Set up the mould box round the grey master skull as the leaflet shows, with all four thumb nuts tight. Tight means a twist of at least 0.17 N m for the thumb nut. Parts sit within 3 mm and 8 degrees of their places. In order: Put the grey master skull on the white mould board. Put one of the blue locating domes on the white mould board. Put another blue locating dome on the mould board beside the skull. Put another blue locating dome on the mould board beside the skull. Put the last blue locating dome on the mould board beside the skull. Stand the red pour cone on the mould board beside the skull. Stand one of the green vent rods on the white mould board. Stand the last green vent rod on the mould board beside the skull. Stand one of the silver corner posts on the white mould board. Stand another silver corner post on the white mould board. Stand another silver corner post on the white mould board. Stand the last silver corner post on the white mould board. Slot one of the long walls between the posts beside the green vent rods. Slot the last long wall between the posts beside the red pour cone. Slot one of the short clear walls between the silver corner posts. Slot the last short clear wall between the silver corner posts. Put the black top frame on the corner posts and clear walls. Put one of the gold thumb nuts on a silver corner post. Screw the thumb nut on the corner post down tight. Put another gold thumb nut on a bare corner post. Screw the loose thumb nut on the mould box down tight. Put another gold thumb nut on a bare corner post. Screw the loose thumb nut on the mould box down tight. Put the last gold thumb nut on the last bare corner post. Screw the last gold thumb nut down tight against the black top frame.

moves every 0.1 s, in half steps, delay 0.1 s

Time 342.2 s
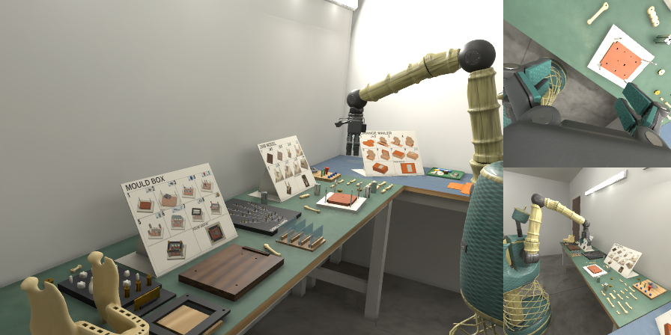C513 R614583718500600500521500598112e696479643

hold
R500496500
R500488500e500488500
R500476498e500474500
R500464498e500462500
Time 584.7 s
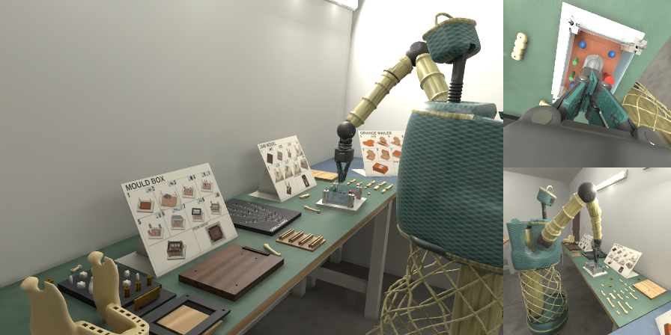C513 R614622757500600500590500456000e691473771

hold
hold
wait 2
R500488500500502500540
R500478500500502500540e518494498
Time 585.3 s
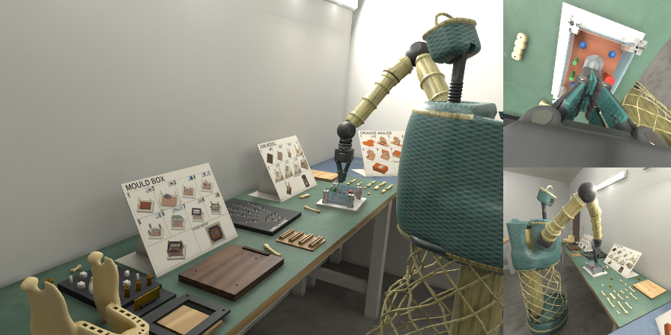C513 R614622757500600500590500456000e691473771

R500482498500500500540e514498500
R500494498500498500525e504500500
hold
hold
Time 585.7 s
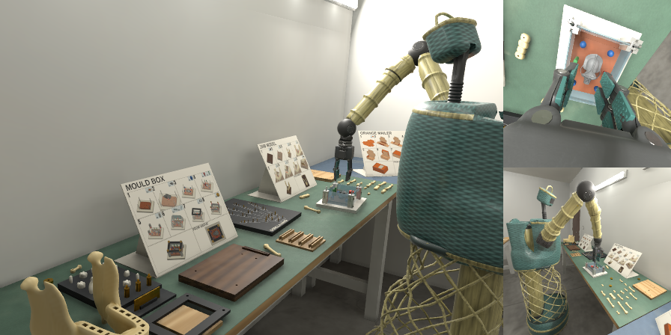C513 R614619757500600500590500456041e694473771

hold
hold
B500500501
B500500506
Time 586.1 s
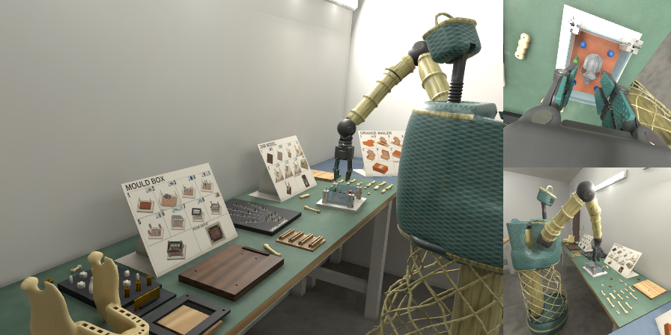C513 R614619757500600500590500456041e694473771

B500500513
B500500519
B500500525
R498500498 B500500532
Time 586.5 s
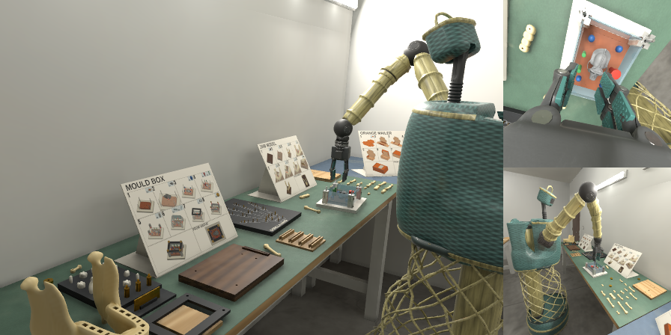C513 R607619753500600500592500461041e686473771

B500500539
B500500544
R498500498 B500500549
B500500555
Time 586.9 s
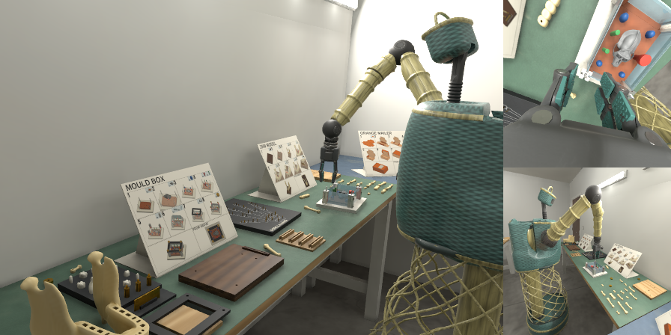C513 R590619741500600500596500473041e666473769

B500500560
R498498498 B500500564
B500500568
B500500573
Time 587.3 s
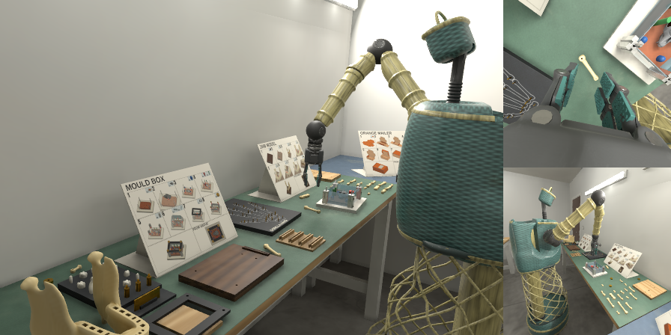C513 R571619723500600500599500490041e645473765

B500500576
B500500578
R500500498 B500500581
B500500582
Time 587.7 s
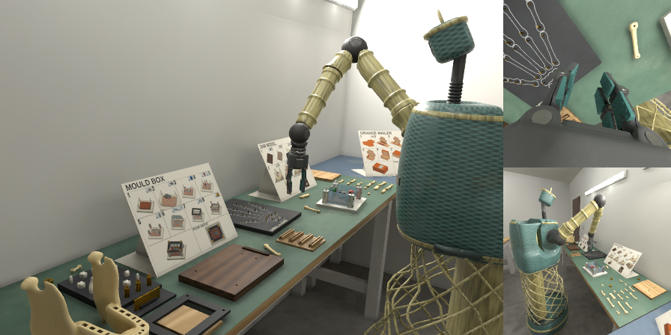C513 R551619694500600500599500513041e613473752

B500500584
B500500584
B500500585
B500500584
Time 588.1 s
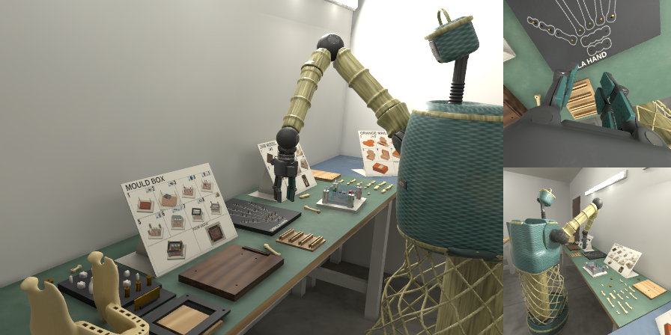C513 R536619653500600500591500541041e576473723

B500500583
B500500581
B500500580
B500500578
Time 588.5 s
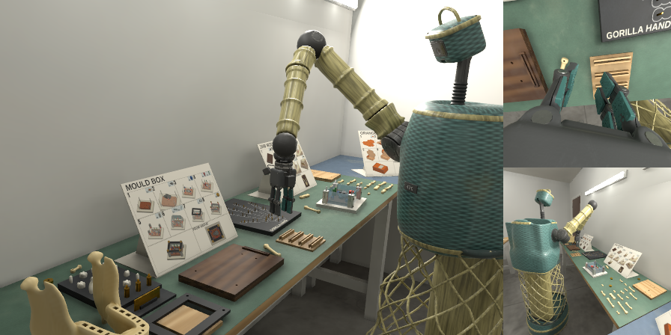C513 R533619619500600500580500560041e559473700

B500500575
B500500571
B500500567
B500500563
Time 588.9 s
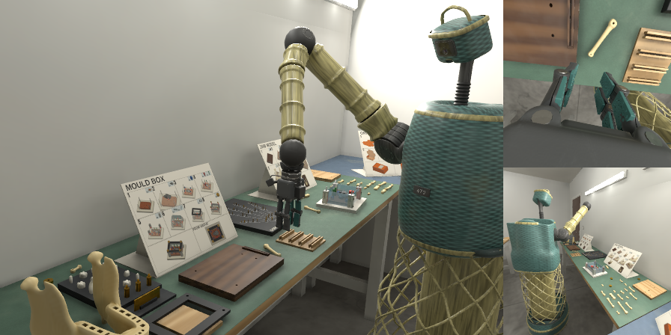C513 R537619585500600500565500576041e545473669

B500500558
B500500552
R500498502 B500500547
B500500542
